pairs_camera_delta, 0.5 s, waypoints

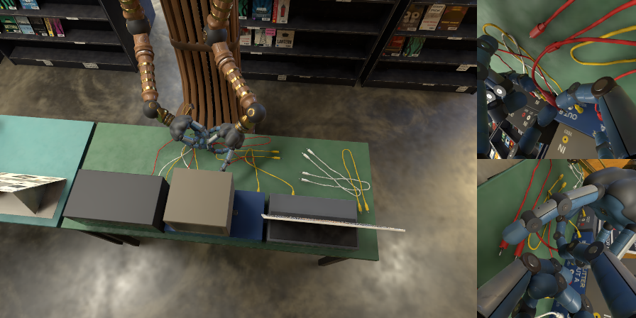R -150 -75 1327, 84 52 19, -18 58 -79, 0, tips 0 17 153, 17 0 179, 0 -24 111, -17 0 179. L -115 -32 1318, -66 55 51, 69 19 70, 5, tips 0 13 162, 115 0 177, 0 -12 162, -115 0 177. Base. Camera 2061, -3 -41 -91

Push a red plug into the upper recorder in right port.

R: position x=+25 y=+18 z=+4 rotation rx=+0.5 ry=-0.4 rz=-0.4 thumb thumb_x=+0 thumb_y=+3 thumb_z=-2 index index_x=+1 index_y=+0 index_z=+0 middle middle_x=+0 middle_y=-2 middle_z=+2 ring ring_x=+0 ring_y=+0 ring_z=+0 | L: position x=+0 y=+0 z=+0 grip=-5 thumb thumb_x=+0 thumb_y=-4 thumb_z=-3 index index_x=+0 index_y=+0 index_z=+0 middle middle_x=+0 middle_y=+6 middle_z=-4 ring ring_x=+0 ring_y=+0 ring_z=+0 | base forward=+0 left=+0 turn_left=+0.0
